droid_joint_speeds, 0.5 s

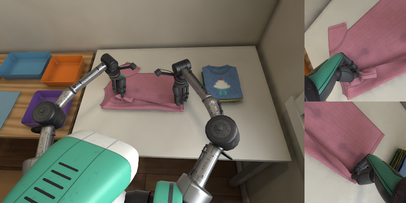R joints -48 147 65 69 111 -85 27, 618 -202 812, -61 -4 -79, 79 5 -61, 0, tips 13 39 125, 20 51 126, 4 51 125, -12 47 122, -28 49 109. L joints 117 20 -88 60 89 -93 44, 648 88 816, -54 -3 -84, -84 -6 54, 0, tips 14 -39 125, 21 -52 126, 5 -51 125, -12 -47 122, -28 -49 109. Torso joints 82. Base. Camera 90 -221 1642, 53 15 -84, 13 -99 -9

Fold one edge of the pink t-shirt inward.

[0.01, -0.01, 0.00, 0.02, -0.01, 0.02, 0.01, 1.00, 0.000, 0.000, 0.000, 0.000, 0.000, 0.000, 0.000, 0.000, 0.000, 0.000, 0.000, 0.000, 0.000, 0.000, 0.000, 0.00, 0.01, 0.00, 0.03, 0.00, 0.00, 0.01, 1.00, 0.000, 0.000, 0.000, 0.000, 0.000, 0.000, 0.000, 0.000, 0.000, 0.000, 0.000, 0.000, 0.000, 0.000, 0.000, 0.000, 0.000, 0.000, 0.000]
